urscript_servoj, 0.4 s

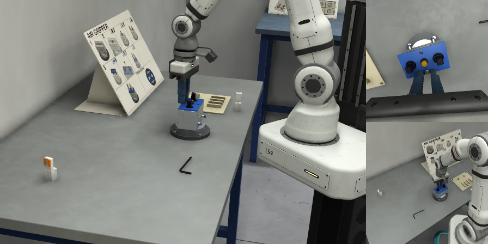R joints 58 14 129 0 37 2, 264 -328 108, 0 0 -100, 87 49 0, 15. Torso joints 506. Base. Camera 1235 954 681, -56 -74 -37, -80 59 4
servoj([1.0158, 0.2442, 2.2547, 0.0017, 0.6414, 0.0385])
rq_move(220)
set_torso([0.506])
set_base([0.000, 0.000, 0.0000])

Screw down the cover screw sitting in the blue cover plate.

servoj([1.0048, 0.2405, 2.2610, 0.0034, 0.6403, -0.9197])
set_base([0.000, 0.000, -0.0002])
